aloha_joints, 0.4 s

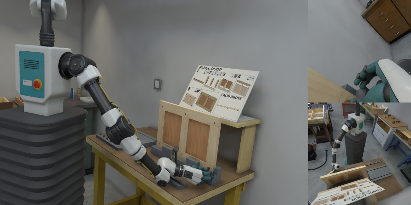R joints -16 43 40 -75 -42 -116, 245 -761 62, 82 -55 -13, -57 -82 -7, 26, tips 15 27 124, 24 67 125, 6 67 125, -10 40 66, -22 39 59. Torso joints 460. Base. Camera -958 -892 607, 92 34 -19, 36 -93 8
[-0.276, 0.747, 0.704, -1.306, -0.740, -2.024, 0.27, 0.015, 0.027, 0.124, 0.024, 0.067, 0.125, 0.006, 0.067, 0.125, -0.010, 0.040, 0.066, -0.022, 0.039, 0.059, 0.460, 0.000, 0.000, 0.000]

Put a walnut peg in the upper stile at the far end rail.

[-0.512, 0.769, 1.028, -1.047, -0.859, -2.210, 0.33, 0.015, 0.024, 0.124, 0.024, 0.070, 0.125, 0.006, 0.070, 0.125, -0.010, 0.040, 0.065, -0.021, 0.039, 0.058, 0.460, 0.000, 0.000, 0.000]
